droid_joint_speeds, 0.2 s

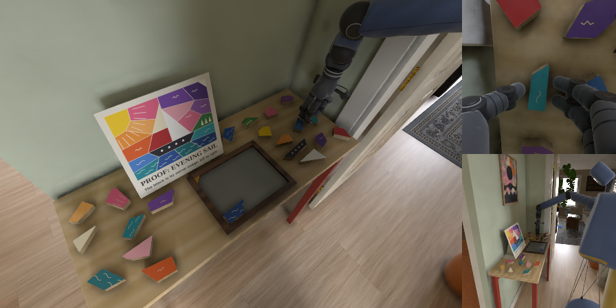R joints 107 36 -126 88 -64 14 30, 856 -308 31, 0 0 -100, -37 93 0, 40, tips 0 -32 177, 15 30 179, -15 30 178. Torso joints 678. Base. Camera 308 216 629, 57 -21 -80, -26 -96 7

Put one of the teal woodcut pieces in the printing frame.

[-0.13, 0.03, 0.15, -0.04, -0.08, -0.10, -0.05, 0.74, 0.000, 0.000, 0.000, 0.000, 0.000, 0.000, 0.000, 0.000, 0.000, 0.023, 0.000, 0.000, 0.00]
